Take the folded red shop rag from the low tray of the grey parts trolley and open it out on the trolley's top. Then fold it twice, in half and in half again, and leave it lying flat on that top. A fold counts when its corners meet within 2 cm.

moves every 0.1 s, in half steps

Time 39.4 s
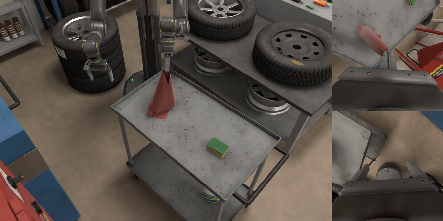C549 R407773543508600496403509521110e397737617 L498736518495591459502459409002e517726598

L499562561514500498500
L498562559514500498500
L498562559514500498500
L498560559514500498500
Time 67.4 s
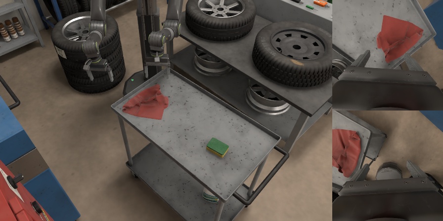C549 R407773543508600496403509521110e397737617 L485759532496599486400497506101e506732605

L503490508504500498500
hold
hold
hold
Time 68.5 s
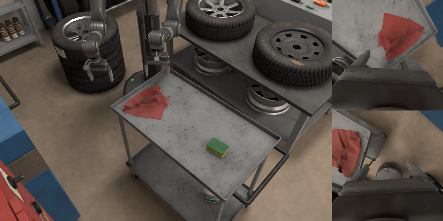C549 R407773543508600496403509521110e397737617 L485758533498599490400498506101e506731604

R508480497498508498490 L502494496498506502495
R515462492496518498474 L501490488496512502488
R521450488496524496500 L502488482494516503500
R525442485495528494460 L504486477492520503482
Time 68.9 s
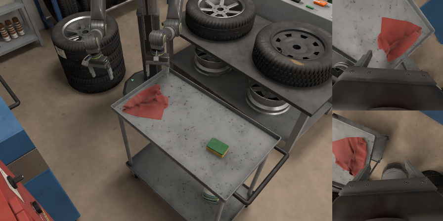C549 R410766541509599493406511532100e398736615 L486756530495599488401497514088e507729603

R524438483495532494468 L501484476492522503500
R526438483496532496472 L499484476492520505493
R526448483499532494500 L499484476492520505500
R528460483503532494495 L501482474490522503492
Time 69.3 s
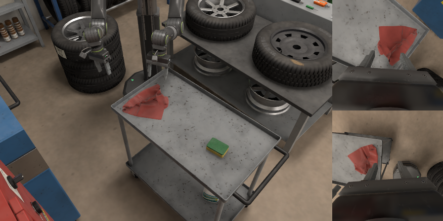C549 R416753536511599488419516556053e401731610 L486752523489598483406495533067e509726599

R528472485505532493500 L501484476490522503500
R527480485507530493495 L501484476492522505493
R527484487509530491500 L501482476492522503500
R527486487511530491496 L499482476492522503493
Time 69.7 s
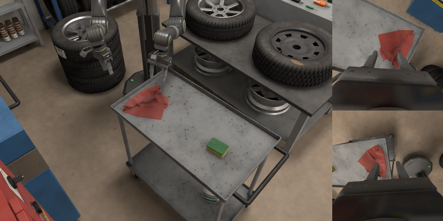C549 R423749532514599492436516575044e404724605 L486749517483596479413496549052e512722596

R527488485511530491500 L499484476492522505500
R528486485509530491496 L499484476492520505492
R529486487509530491500 L499482476490520503500
R527486487509530491496 L502482478490522503492
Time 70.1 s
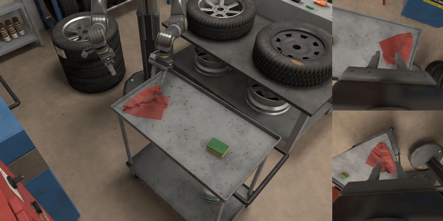C549 R429746528520598496456513589036e406717600 L486746511477594477422496563037e514717593

R527486487509530493500 L500484478492522503500
R528486485509530493495 L499482476492522503493
R527486485509530491500 L500482478492520503500
R527486487509530491496 L500484480492520505496
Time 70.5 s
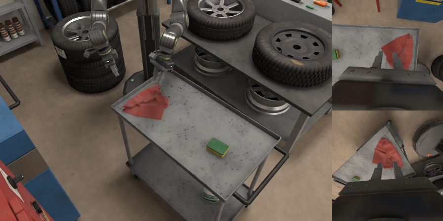C549 R435744524525597498479507598027e408710596 L485743505470592476434498575024e515710589

R525486487509530491500 L498486484492518505500
R525486487509528491497 L501488490494512503500
R521488490507524493500 L502492496498506500500
R515490494506518495500
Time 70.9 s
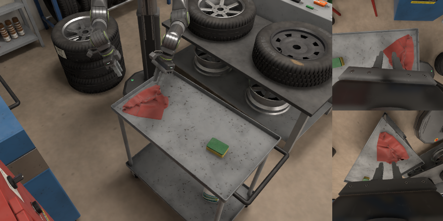C549 R440742521530595499500501600024e410702593 L486741502467591476440499580024e516705587

R508494499504510498500 L498496504
hold
hold
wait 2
L499498506
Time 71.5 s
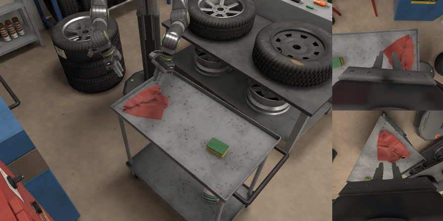C549 R441741520531595500502500600024e411700592 L486741502467591476440499580024e516705587

R497496510
R497496512 L497498506
hold
hold
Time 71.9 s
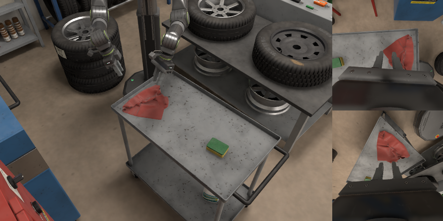C549 R441741521531595500502500600024e411702593 L485741502467591476440499580024e516705587

hold
hold
L501498506
R499506506e500498496 L501504506e498498496
R499518506e500510496 L501516506e498510496
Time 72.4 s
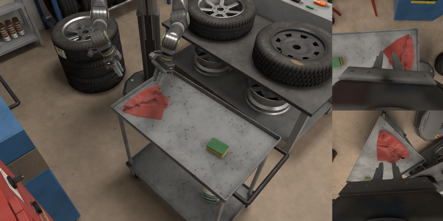C549 R441742521531595500502500600024e411703593 L485742502467591476440499580024e516706587

R498528504e502520496 L498528504e497520494
R498536504e502528496 L498538502e495528494
R498546504e500536498 L498546504e496534496
R498554504e502538498 L498552504e496538498
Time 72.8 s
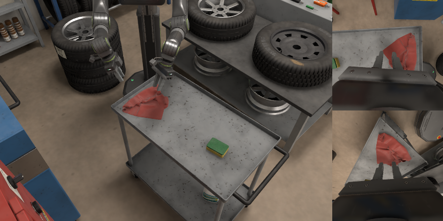C549 R441751521531595500502500600024e410711593 L485751502467591476440499580024e516715587

R499554506e502536498 L501552506e496538498
R499548506e502536498 L501548506e498536496
R501542506e502534496 L500542504e498532496
R501540506e502532496 L498540504e498532496
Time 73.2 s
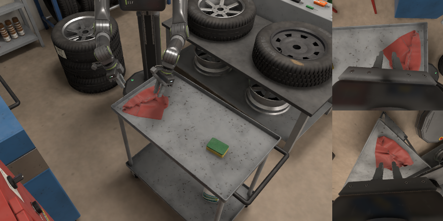C549 R441762521531595500502500600024e411722593 L485762502467591476440499580024e516726587

R498542504e502532496 L498542504e498532496
R498540504e500532496 L499542506e498534496
R498542504e500532496 L501542506e498534496
R498542504e502534496 L500542504e498534496
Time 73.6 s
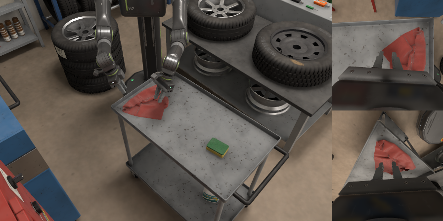C549 R441772521531595500502500600024e411732593 L485772502467591476440499580024e516736587

R499542506e500534496 L500542504e498532496
R499538506e500532496 L498538504e498532496
R498540504e502532496 L498540504e498532496
R498540504e502532496 L498540504e498532496
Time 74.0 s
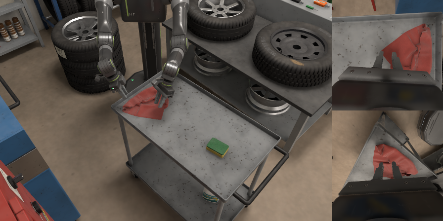C549 R441783521531595500502500600024e411742593 L485783502467591476440499580024e516745587

R500536504e502532496 L498536504e498532496
R500526504e502526496 L500526504e497526494
R499514506 L500514504
R499504506
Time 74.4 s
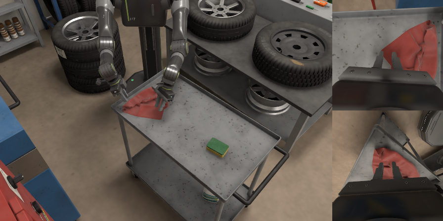C549 R441788521531595500502500600024e411749593 L485789502467591476440499580024e516753587

hold
hold
hold
hold
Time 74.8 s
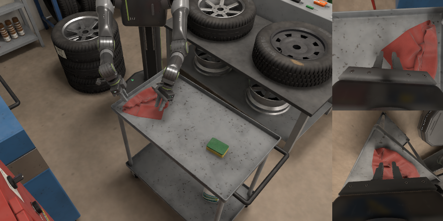C549 R441789521531595500502500600024e411749593 L485789502467591476440499580024e516753587

R503502506498506500500 L498508504
R507504507498514500500 L496518502
R511508511500518500500 L496526502
R513510511500520498500 L496528500498502500500
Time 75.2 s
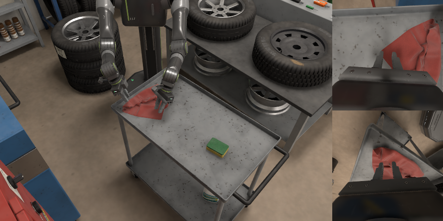C549 R443790522530595496513500599024e411753594 L485793502467591476440499580024e515753587

R515514510500522498500 L496532500
R515512508500522500500 L496530500
R513512509500522500500 L496524502
R513514511500522500500 L496516504
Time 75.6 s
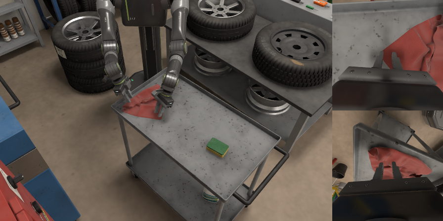C549 R446793523530595491530500595024e413759598 L484800501467591476441500581024e514753587

R511524509500518500500 L498508504500500498500
R507532505500512500500
R502532504
R500524504
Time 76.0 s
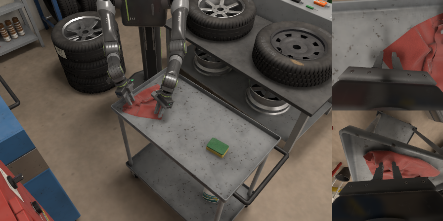C549 R448800524529595489537500593024e415763600 L484801501467591476441500581024e514753587

R498512504
hold
L499498506
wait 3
R498498502
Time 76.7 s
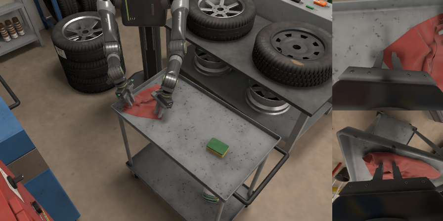C549 R448801524529595489537500593024e415764601 L484801501467591476441500581024e513753587

R500498500
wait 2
R498498504
hold
R498506504
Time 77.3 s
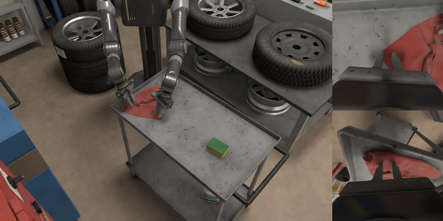C549 R448801523529595489537500593024e415763600 L484801501467591476441500581024e513753587

R499518506
R499520506
R498510504
R496508504500500500495
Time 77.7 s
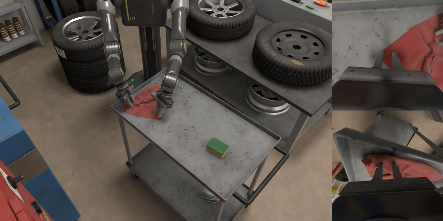C549 R448803524529595488537500593024e415764601 L484801501467591476441500581024e514753587

R496506504
R496506504500500500490
R498504504500500500490
R498504504502500500490
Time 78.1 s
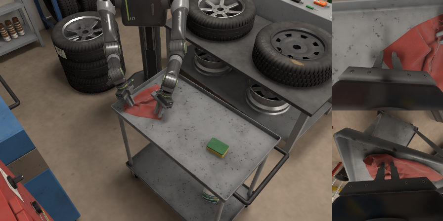C549 R447803524529595488537501593014e415765601 L484801501467591476441500581024e513753587

R496502504
R496502504500500500497
hold
R500502504500500500497
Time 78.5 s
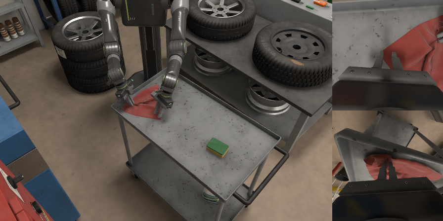C549 R447803524529595488536501593006e415765601 L484801501467591476441500581024e513753587

R498502504
R498504504
R500504504
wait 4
L496504504
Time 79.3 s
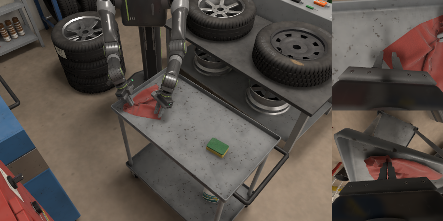C549 R447803524529595488536501593003e415765601 L484801501467591476441500581024e513753587

L492518503500498500500
L492522503
L496514502
L499510506500500500495
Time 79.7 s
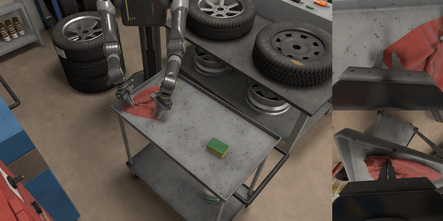C549 R447803524529595488536501593003e415765601 L483804500467591475440501580024e512752587

L499510506
L499510506502500500490
L501508508502500500490
L501508508502500500497
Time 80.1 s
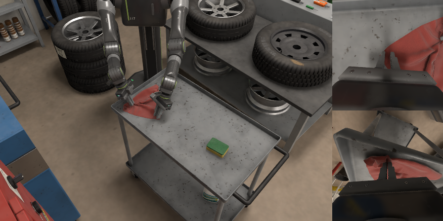C549 R447803524529595488536501593003e415765601 L482803500467591475441501580014e512751587

hold
L501508508500500500494
L501506508
L501506508502498500497
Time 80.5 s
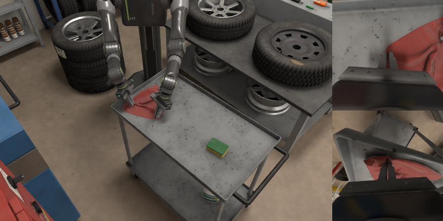C549 R447803524529595488536501593003e415765601 L482803500467591475441501580007e512752587

hold
L499508508502500500500
L501508508
hold
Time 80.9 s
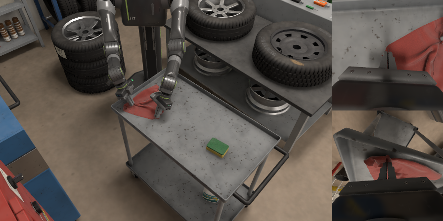C549 R447803524529595488536501593003e415765601 L482803500467591475440501580002e512752587

L501506508
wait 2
R498490504498492500500 L506494513500498502500
R496476504494482501500 L512478519500496504500
R494460505490476499500 L516460518501494506500
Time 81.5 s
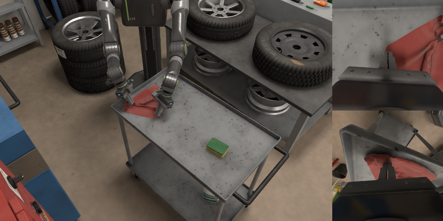C549 R447801524530595488530503595002e415765601 L484802502467591475439500579002e514756589

R493450507486470498500 L516448520501494506500
R493448509486468498500 L517448524501494506500
R493448507486468498500 L519448522499492506500
R492448503486468500500 L520448520499492506500
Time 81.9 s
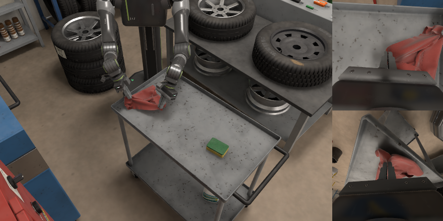C549 R446789525535592485504515599002e412765601 L488789506463589472434496575002e520761591

R492452505488470499500 L518452518501494506500
R494470505494480499500 L511470511500496504500
R494490503498494500500 L505488506
R494498503
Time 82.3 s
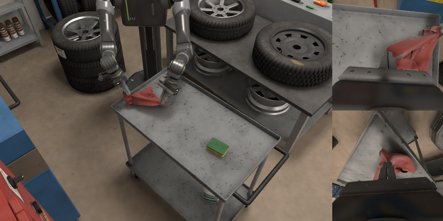C549 R445783525538591485492519598002e410763599 L490784508461588471433494574002e523762592

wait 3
R498498504500500500500
hold
hold
R496500502
R496500502500502500538
